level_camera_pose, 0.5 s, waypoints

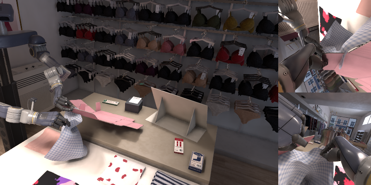R -335 593 856, 64 69 33, 77 -58 -27, 0, tips 11 44 123, 22 42 123, 7 57 130, -10 43 56, -22 42 51. L -342 562 962, 84 53 -9, 28 -29 91, 0, tips 13 -40 125, 25 -50 125, 5 -55 125, -10 -43 56, -22 -42 51. Base. Camera 820, 3 41 91, 100 -7 0
R416648464564569533577442473000t500500500i500500500m500500500r500500500l500500500 L415640490584553491528471591000t500500500i500500500m500500500r500500500l500500500 B500500500

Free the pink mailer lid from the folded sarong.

R416670464t505512496i499499500m498484492 L415662491584554491528471592000t511473488i497509496m500517491
